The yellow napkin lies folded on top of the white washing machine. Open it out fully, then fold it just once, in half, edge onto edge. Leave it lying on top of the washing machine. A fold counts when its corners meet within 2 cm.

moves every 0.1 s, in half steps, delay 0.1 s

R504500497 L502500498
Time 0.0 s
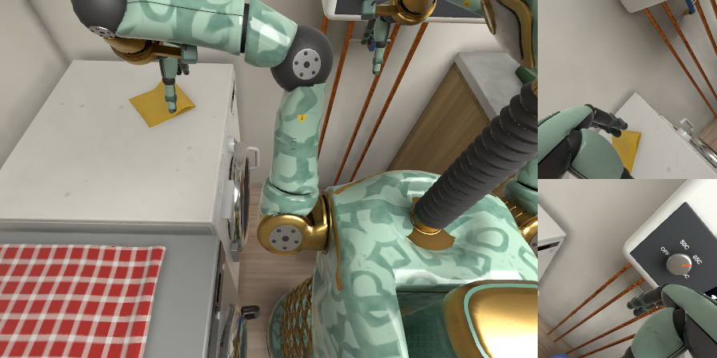C556 R552579375500600500501500600080t513490603i518589604m503590605e599552325 L463580350500600500499500400081t513510603i518411604m503411605e511549321

E490504
E465514
E432527
R502500498 E407537
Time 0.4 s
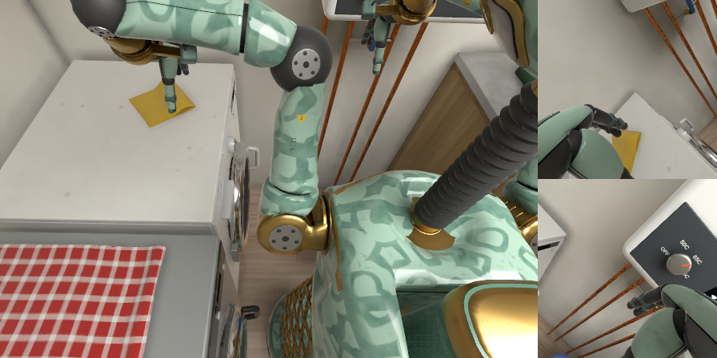C556 R552579375500600500501500600080t513490603i518589604m503590605e599552325 L463580350500600500499500400081t513510603i518411604m503411605e511549322

E399540
E413534
E444522
hold
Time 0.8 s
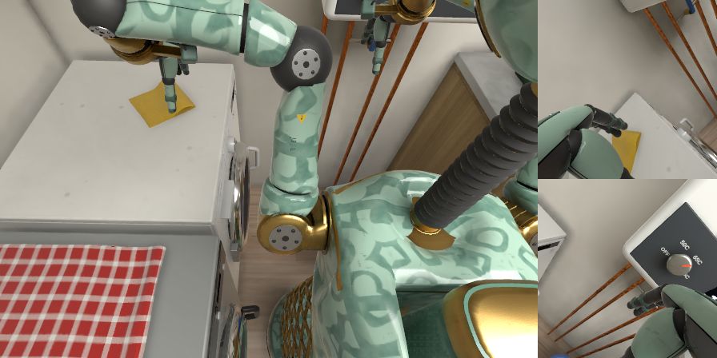C556 R552579376500600500502500600080t513490603i518589604m503590605e599552325 L463580350500600500499500400081t513510603i518411604m503411605e511549322

hold
hold
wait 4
Li499500500m500506500
Li498500500m500528495
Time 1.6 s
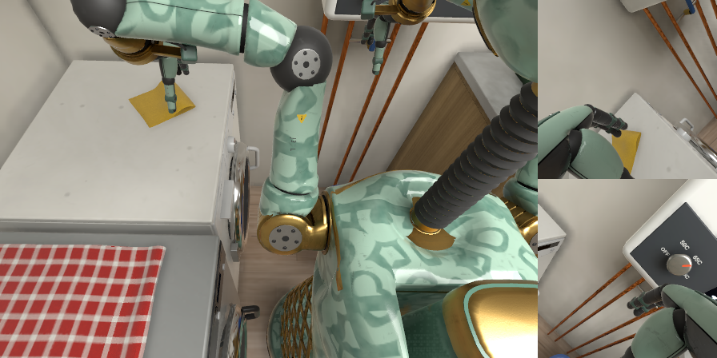C556 R552579376500600500502500600080t513490603i518589604m503590605e599552325 L463580350500600500499500400081t513510603i518411604m503411605e511549322

Li496500500m501547477
Li496500500m502542464
Lm503522467
Lm501507482
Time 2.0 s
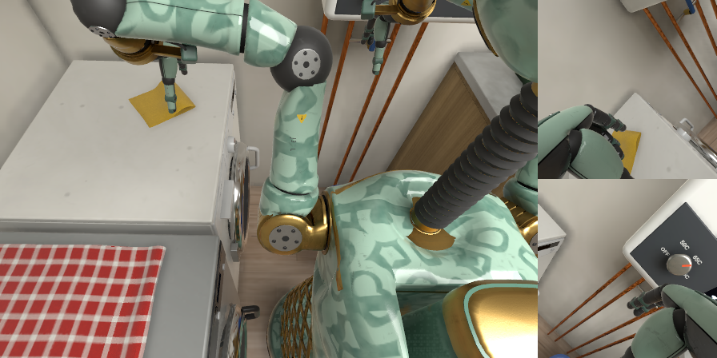C556 R552579376500600500502500600080t513490603i518589604m503590605e599552325 L463580350500600500499500400062t513510603i514411604m505460577e511549322

Lm500503493
Lm500501495
R503502497
R503512497e497512503 L503510497m500499498e500512503
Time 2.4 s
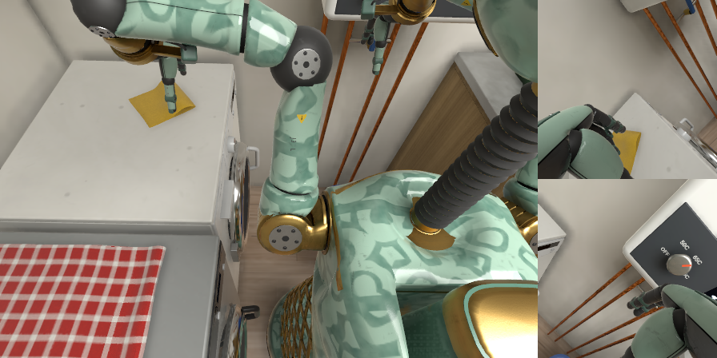C556 R552579376500600500502500600080t513490603i518589604m503590605e599552325 L463580350500600500499500400060t513511603i513412604m505464563e511549322

R503526497e497528503 L503526497e500528503
R502536496e497540503 L503536497e497540503
R502534496e497540503 L503534497e497538503
R503524497e497528503 L502522496e497526503
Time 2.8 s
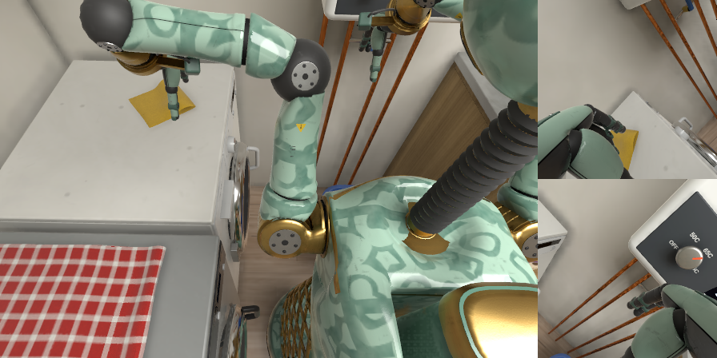C556 R552585375500600500502500600080t513490603i518589604m503590605e599559325 L463586350500600500499500400060t513511603i513412604m505463562e511556322

hold
hold
hold
L502500499
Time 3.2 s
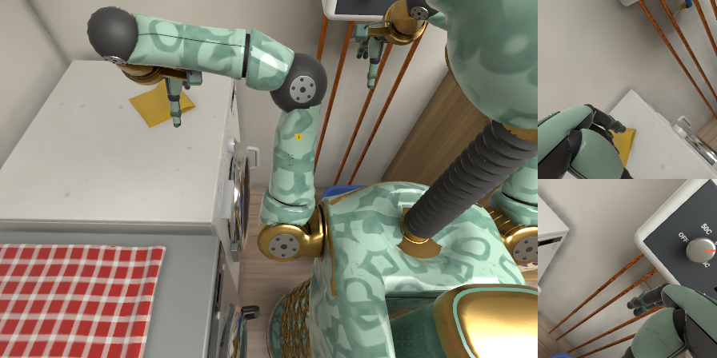C556 R552587375500600500502500600080t513490603i518589604m503590605e599560325 L463588349500600500499500400060t513511603i513412604m505463562e511557321

hold
L491512508500494500500t500495501i500504501
L469534525500480500500
L452552539500468500500t500496501
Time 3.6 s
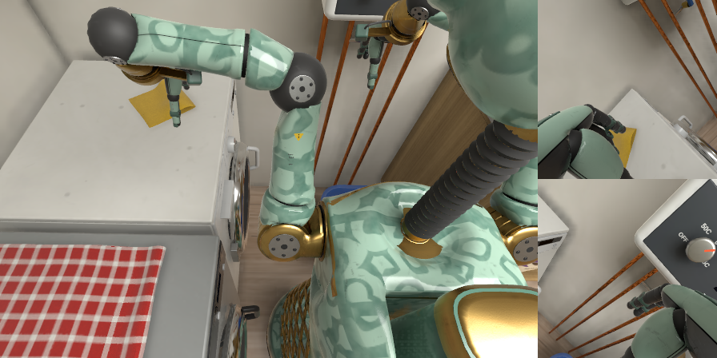C556 R552587375500600500502500600080t513490603i518589604m503590605e599560325 L461590351500600500502500400056t513508604i513416605m505463562e510558324

L446560544501464502500t500494501i500502500
L443560544501464502500t500499500i500497499
L444560542501464502500t500496501i500498500
L444558542501464502500t500502500i500495499
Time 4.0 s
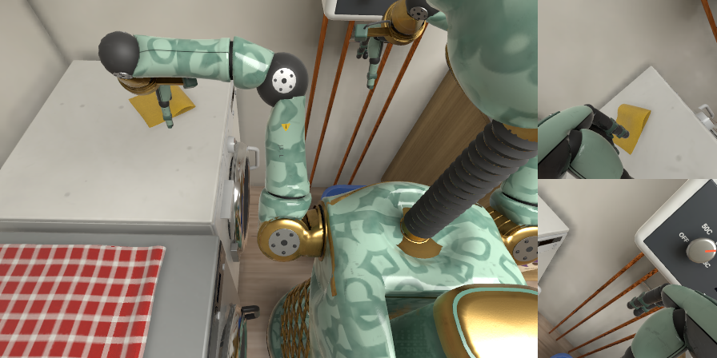C556 R552587376500600500502500600080t513490603i518589604m503590605e599560325 L449603361501600499528499404049t513503605i513421607m505463562e505565333

L446558544501466502500
L446558544500466503500
L444560545501464504500
L454548535503470503500
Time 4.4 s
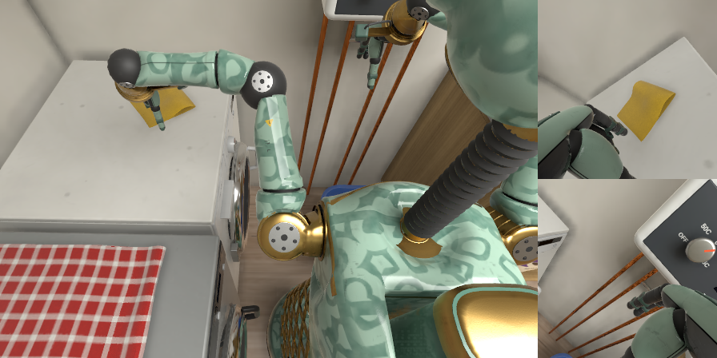C556 R552587375500600500502500600080t513490603i518589604m503590605e600560325 L436616371501600499552499415053t513505605i513417606m505463562e498575341

L480524516
L497504503
hold
hold
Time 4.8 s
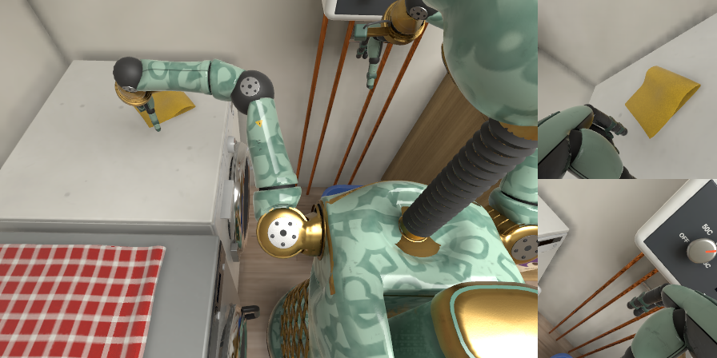C556 R552587376500600500502500600080t513490603i518589604m503590605e600559325 L431621375500600500560500420053t513505605i513417606m505463562e496578342

hold
hold
L503500497
hold
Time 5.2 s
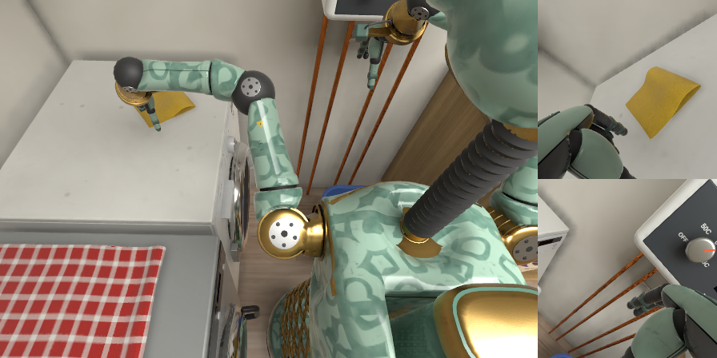C556 R552587376500600500502500600080t513490603i518589604m503590605e599560325 L431621375500600500560500420053t513505605i513417606m505463562e496578342

hold
L508518522497498497500
L511540548493496495500
L511550561493496495500
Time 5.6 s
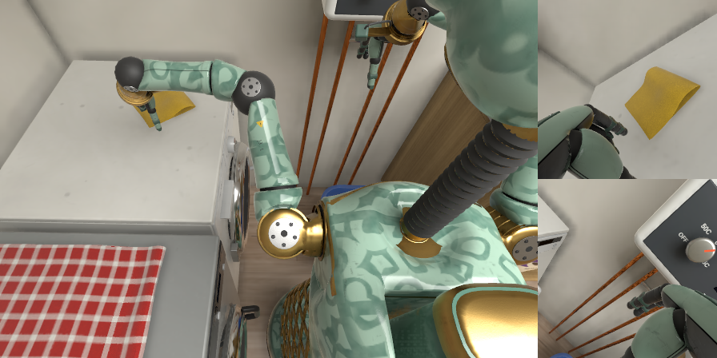C556 R552587375500600500502500600080t513490603i518589604m503590605e600560325 L432624378502600498561498421053t513505605i513417606m505463562e496582344

L511550561493496495500
R502500496 L512548560493498495500
L510544554496498495500
L508528532497498497500
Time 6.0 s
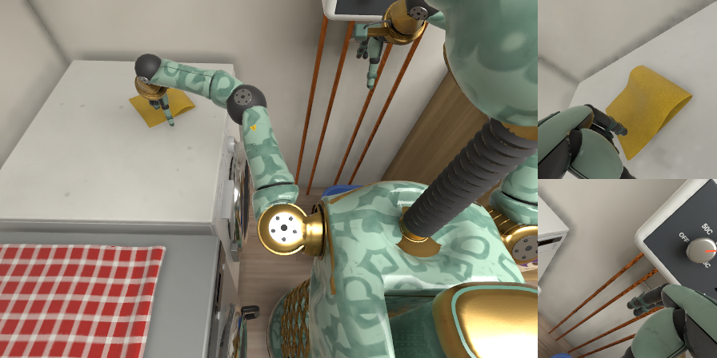C556 R552587376500600500502500600080t513490603i518589604m503590605e600559325 L434635392505600492562491422053t513505605i513417606m505463562e490592347

hold
hold
hold
hold
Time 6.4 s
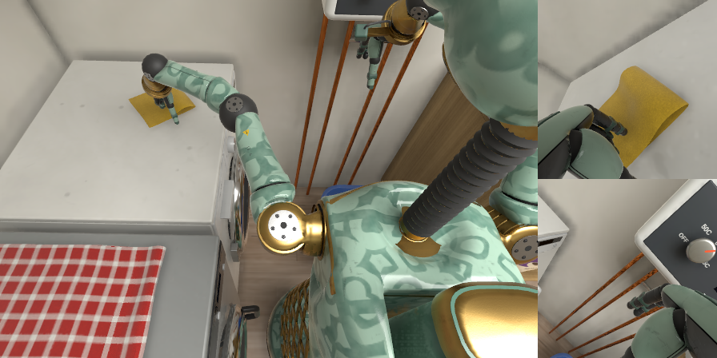C556 R552587375500600500502500600080t513490603i518589604m503590605e600559325 L435637395507599491563489423053t513505605i513417606m505463562e489593347

hold
L503500495
L505500493
L505498493
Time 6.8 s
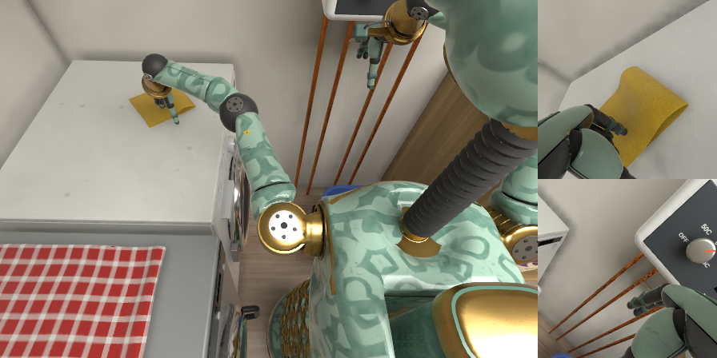C556 R552587375500600500502500600080t513490603i518589604m503590605e600559325 L435637395507599492563489423053t513505605i513417606m505463562e490593347

hold
hold
hold
L503516495t500505498i500494498
L503530495
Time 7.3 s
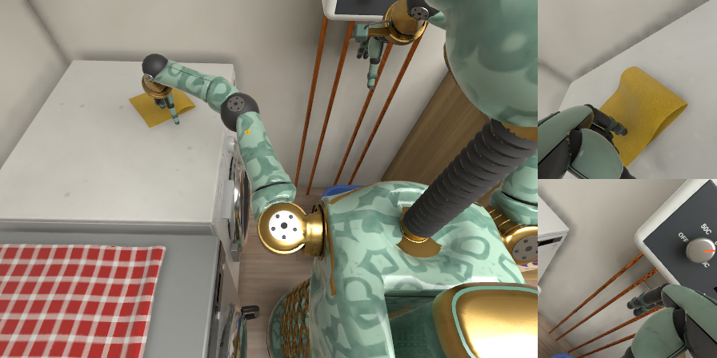C556 R552587375500600500502500600080t513490603i518589604m503590605e600559325 L435637395506599492563489423053t513505605i513417606m505463562e490594347

L505528496
L505520496
L502510496t500501500
hold
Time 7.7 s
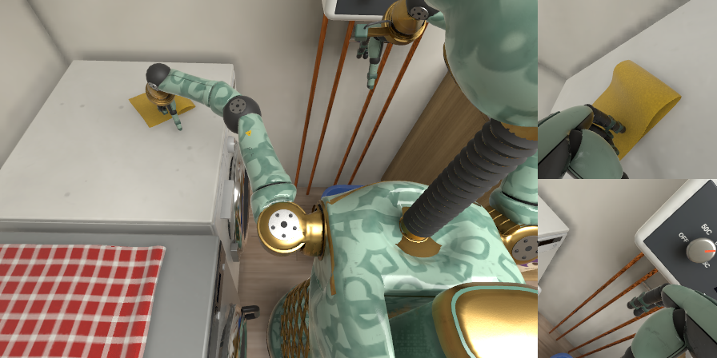C556 R552587375500600500502500600080t513490603i518589604m503590605e600559325 L435643395506599492563489423060t513510603i513413604m505463562e490596348

L503500495
hold
Li500498499
hold
L502502496i500497499
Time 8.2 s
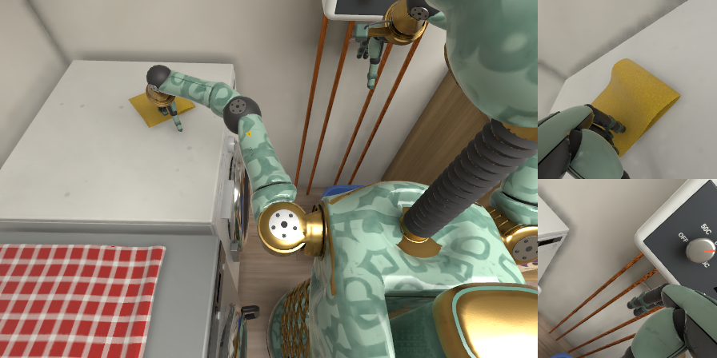C556 R552587375500600500502500600080t513490603i518589604m503590605e600559325 L435643394506599492563490423060t513511603i513413604m505463562e490596348

L502504496i499497499
Li499497498
hold
hold
hold
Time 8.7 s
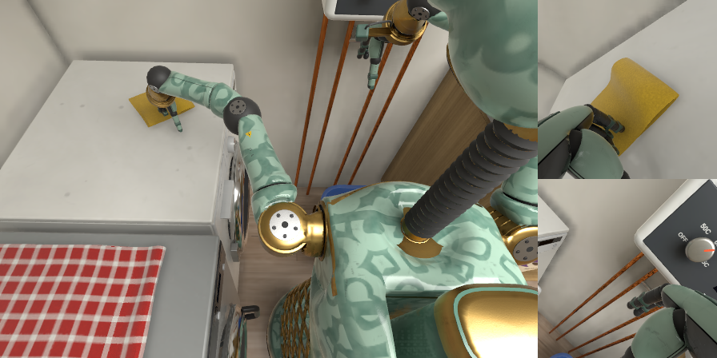C556 R552587375500600500502500600080t513490603i518589604m503590605e599560325 L435643395506599492563490423061t513511603i512412604m505463562e490596348

Li500497499
L505502496
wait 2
Li501500500
hold
L508500481
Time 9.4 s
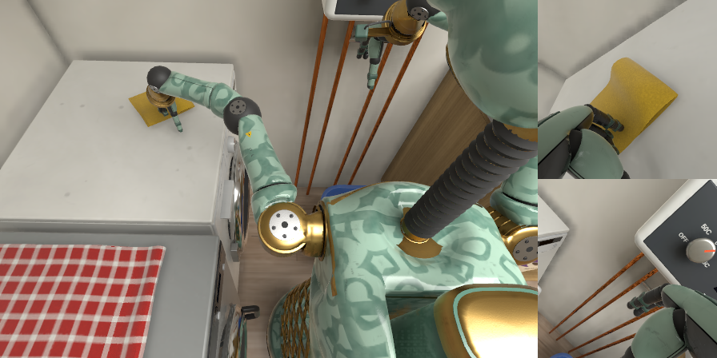C556 R552587375500600500501500600080t513490603i518589604m503590605e599560325 L435643395506599492563490423062t513511603i512409603m505463562e490596348

L516500456i501501500
L524500437i500503501
L527500429
L527500429i500504502
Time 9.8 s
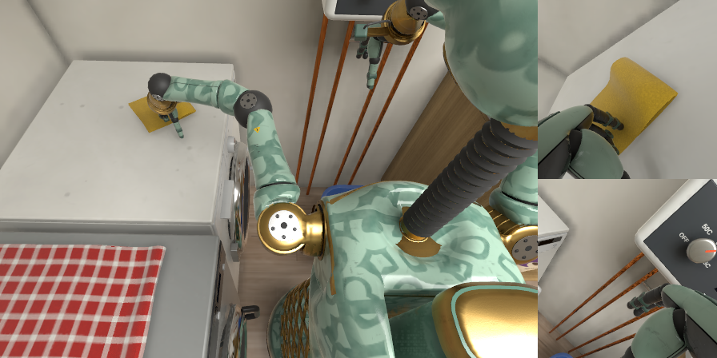C556 R552587376500600499502501600080t513490603i518589604m503590605e600559325 L438644385506600493563490423062t513511603i513408603m505463562e500590349

L524500431
L523502433
L524502431i500503501
L521500447i500504501
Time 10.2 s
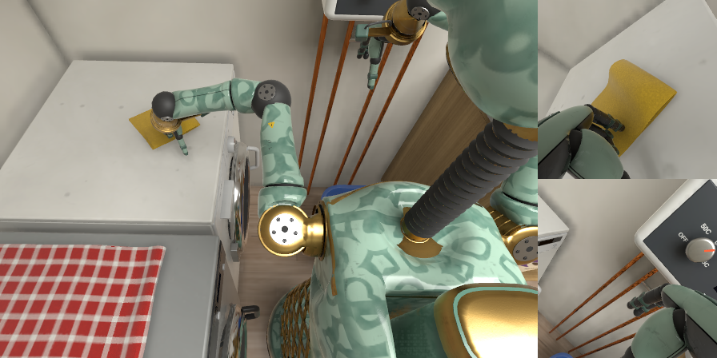C556 R552587375500600499502501600080t513490603i518589604m503590605e599560325 L443644371506600493563491423062t513511603i513410603m505463562e506584347

L511500473
hold
hold
hold
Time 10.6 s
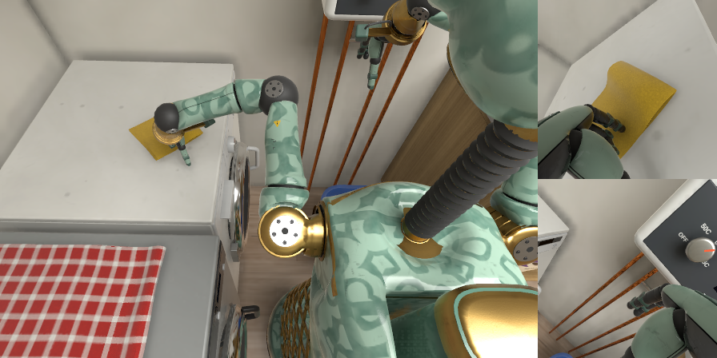C556 R552587375500600500502500600080t513490603i518589604m503590605e599560325 L445643366506600492563490423061t513511603i513412604m505463562e507583347

Li499501500
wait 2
Li500501500
Li500502500
Li500504501
Li500505501
Li500507502
Li500507502
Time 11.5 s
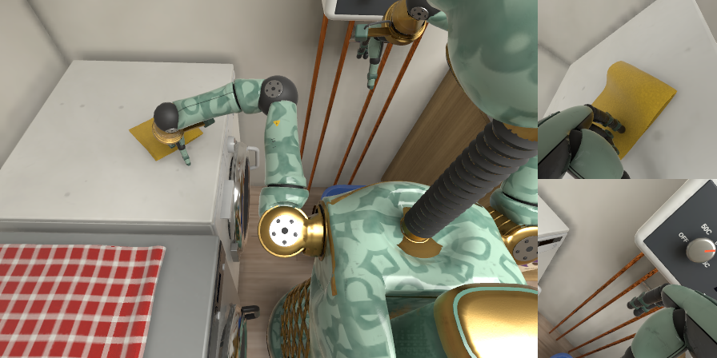C556 R552587375500600500502500600080t513490603i518589604m503590605e599560325 L445643366506599492563490423059t513511603i513414604m505463562e507583347

Li501508502
Li501508502
Li501507502
Li501506501
hold
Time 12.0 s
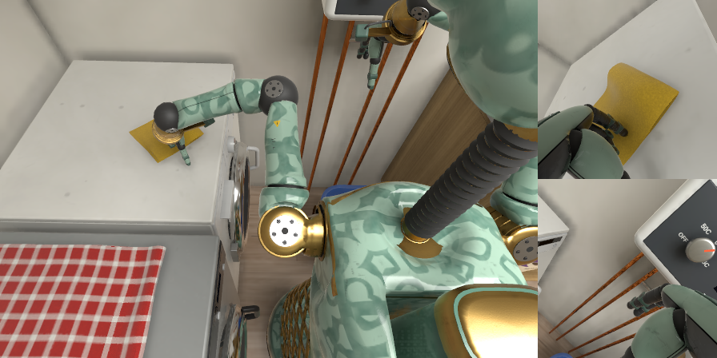C556 R552587375500600500502500600080t513490603i518589604m503590605e599560325 L445643366506600492563490423057t513511603i513420606m505463562e507583347

Li500505501
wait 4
Li501502500
hold
L494488499500498500500
L483468501i500501500
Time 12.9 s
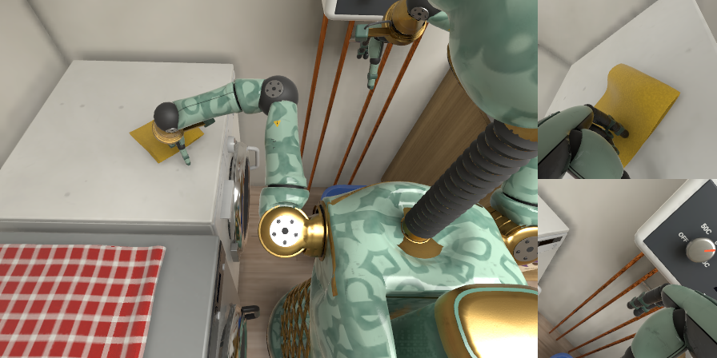C556 R552587375500600500502500600080t513490603i518589604m503590605e599560325 L445643366506600492563490423056t513511603i513422606m505463562e506583347

L455472508505496503500i500494499
L423490516508492507500i499490498
L404502518509488508500i500490498
L404506518510488510500
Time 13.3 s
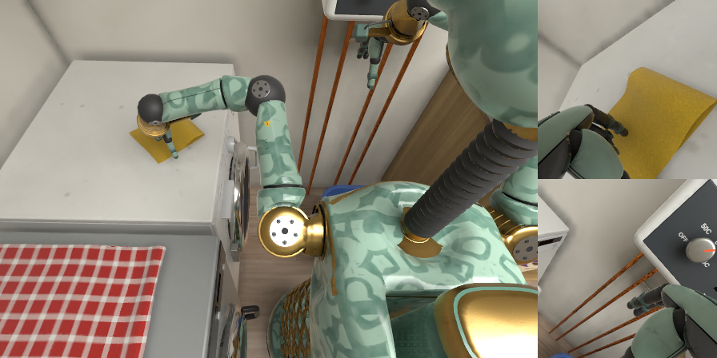C556 R552587375500600500502500600080t513490603i518589604m503590605e599560325 L432639369504600496566494426059t513511603i513415605m505463562e494585346

L436504513508492509500i500497499
L477500503
hold
L506496498501500502500
